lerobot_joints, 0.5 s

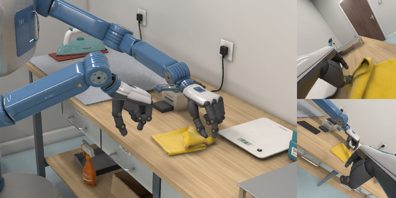R joints 36 54 -17 96 80 -79 -27, 743 -431 139, 3 5 -100, 70 71 6, 22, tips 21 36 177, 22 97 178, 9 62 106, -14 57 94, -31 56 85. L joints 68 1 -74 50 50 -23 17, 985 -229 48, 32 -31 -89, -70 56 -45, 15, tips 21 -41 177, 22 -93 178, 9 -62 105, -14 -57 94, -30 -55 84. Torso joints 374. Camera 1087 -1848 861, -19 90 -39, 98 21 2
{"right_j1.pos": 36.2, "right_j2.pos": 53.8, "right_j3.pos": -16.6, "right_j4.pos": 96.2, "right_j5.pos": 80.3, "right_j6.pos": -79.4, "right_j7.pos": -26.6, "right_grip.pos": 16, "right_thumb_x.pos": 21.3, "right_thumb_y.pos": 35.9, "right_thumb_z.pos": 176.5, "right_index_x.pos": 21.6, "right_index_y.pos": 96.9, "right_index_z.pos": 177.8, "right_middle_x.pos": 9.2, "right_middle_y.pos": 61.9, "right_middle_z.pos": 105.5, "right_ring_x.pos": -13.9, "right_ring_y.pos": 57.2, "right_ring_z.pos": 94.0, "right_little_x.pos": -30.5, "right_little_y.pos": 55.6, "right_little_z.pos": 84.7, "left_j1.pos": 67.9, "left_j2.pos": 1.0, "left_j3.pos": -74.3, "left_j4.pos": 50.1, "left_j5.pos": 50.1, "left_j6.pos": -23.4, "left_j7.pos": 17.3, "left_grip.pos": 11, "left_thumb_x.pos": 21.5, "left_thumb_y.pos": -40.8, "left_thumb_z.pos": 176.7, "left_index_x.pos": 21.9, "left_index_y.pos": -92.5, "left_index_z.pos": 178.0, "left_middle_x.pos": 9.2, "left_middle_y.pos": -61.7, "left_middle_z.pos": 105.5, "left_ring_x.pos": -13.9, "left_ring_y.pos": -57.1, "left_ring_z.pos": 93.5, "left_little_x.pos": -30.5, "left_little_y.pos": -55.4, "left_little_z.pos": 84.2, "t1.pos": 373.7}

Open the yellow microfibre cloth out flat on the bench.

{"right_j1.pos": 36.2, "right_j2.pos": 53.9, "right_j3.pos": -16.6, "right_j4.pos": 96.3, "right_j5.pos": 80.4, "right_j6.pos": -79.4, "right_j7.pos": -26.6, "right_grip.pos": 16, "right_thumb_x.pos": 21.3, "right_thumb_y.pos": 35.8, "right_thumb_z.pos": 176.4, "right_index_x.pos": 21.6, "right_index_y.pos": 96.7, "right_index_z.pos": 177.8, "right_middle_x.pos": 8.6, "right_middle_y.pos": 61.9, "right_middle_z.pos": 105.5, "right_ring_x.pos": -14.4, "right_ring_y.pos": 57.2, "right_ring_z.pos": 94.0, "right_little_x.pos": -30.2, "right_little_y.pos": 55.5, "right_little_z.pos": 85.1, "left_j1.pos": 68.8, "left_j2.pos": 3.7, "left_j3.pos": -73.9, "left_j4.pos": 57.3, "left_j5.pos": 45.6, "left_j6.pos": -27.9, "left_j7.pos": 23.4, "left_grip.pos": 18, "left_thumb_x.pos": 21.5, "left_thumb_y.pos": -34.4, "left_thumb_z.pos": 176.7, "left_index_x.pos": 21.9, "left_index_y.pos": -97.5, "left_index_z.pos": 178.0, "left_middle_x.pos": 9.1, "left_middle_y.pos": -61.8, "left_middle_z.pos": 105.7, "left_ring_x.pos": -13.9, "left_ring_y.pos": -57.1, "left_ring_z.pos": 93.1, "left_little_x.pos": -29.9, "left_little_y.pos": -55.5, "left_little_z.pos": 84.3, "t1.pos": 373.8}
